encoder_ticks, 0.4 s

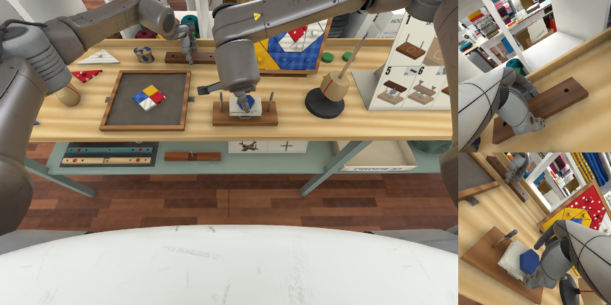R joints 94 36 -91 111 -125 88 -85, 548 -50 928, 1 -23 -97, 100 -1 2, 39, tips 12 13 134, 16 88 135, 7 47 80, -11 43 72. L joints 71 39 -70 53 -107 44 -147, 826 145 870, -1 -17 -98, -100 4 0, 44, tips 14 -20 134, 25 -81 135, 7 -81 135, -11 -81 132. Torso joints 710. Base. Head 0 62. Camera 122 1 1389, 46 0 -89, 0 -100 0
3113,2462,1013,3316,626,3052,1086,39,12,13,134,16,88,135,7,47,80,-11,43,72,2852,2488,1255,2649,826,2546,378,44,14,-20,134,25,-81,135,7,-81,135,-11,-81,132,710,0,0,2048,2047,2753

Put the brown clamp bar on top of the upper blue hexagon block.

3103,2584,1063,3411,642,2952,1070,39,12,13,134,16,88,136,7,47,80,-11,43,71,2879,2580,1263,2849,781,2624,500,30,16,-52,125,23,-63,131,7,-71,133,-11,-76,131,711,0,0,2048,2047,2752
